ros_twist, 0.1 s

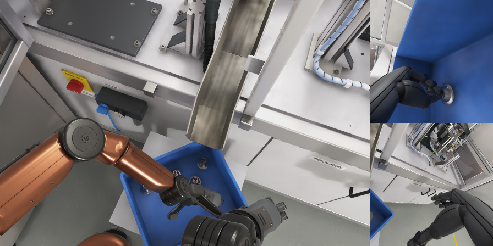R 555 50 1068, 0 0 -100, 100 0 0, 81, tips 13 -10 103, 18 89 104, 3 90 105, -11 90 102. L 561 144 664, 22 21 -95, -71 70 -1, 1, tips 13 -33 104, 19 -42 104, 6 -51 105, -8 -36 47. Camera 407 60 1650, 18 35 -92, 91 -41 2

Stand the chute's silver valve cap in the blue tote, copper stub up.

right_twist: {linear: {x: 0.000, y: 0.000, z: 0.000}, angular: {x: 0.00, y: 0.00, z: 0.00}}
right_gripper: {position: 0.081}
right_thumb: {thumb_x: 0.000, thumb_y: 0.000, thumb_z: 0.000}
right_index: {index_x: 0.000, index_y: 0.000, index_z: 0.000}
right_middle: {middle_x: 0.000, middle_y: 0.000, middle_z: 0.000}
right_ring: {ring_x: 0.000, ring_y: 0.000, ring_z: 0.000}
left_twist: {linear: {x: 0.000, y: -0.002, z: -0.019}, angular: {x: 0.00, y: 0.00, z: 0.00}}
left_gripper: {position: 0.000}
left_thumb: {thumb_x: 0.000, thumb_y: 0.000, thumb_z: 0.000}
left_index: {index_x: 0.000, index_y: 0.000, index_z: 0.000}
left_middle: {middle_x: 0.000, middle_y: 0.000, middle_z: 0.000}
left_ring: {ring_x: 0.000, ring_y: 0.000, ring_z: 0.000}
